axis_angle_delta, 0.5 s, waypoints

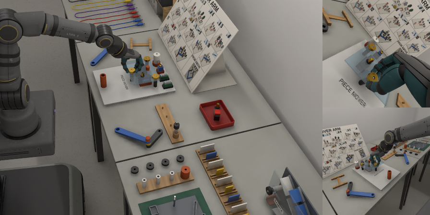R 488 107 64, -1 0 -100, 97 25 -1, 18, tips 13 23 104, 18 54 105, 3 54 105. Camera 353 -1159 1134, 14 69 -71, 99 -16 4

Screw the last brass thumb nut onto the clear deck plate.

position: 0.0 0.0 0.0; rotation: -0.01 -0.01 -1.00 34.1; gripper: 0.4; thumb: 0.0 1.2 -0.3; index: 0.0 -1.0 -0.3; middle: 0.0 -0.7 -0.3
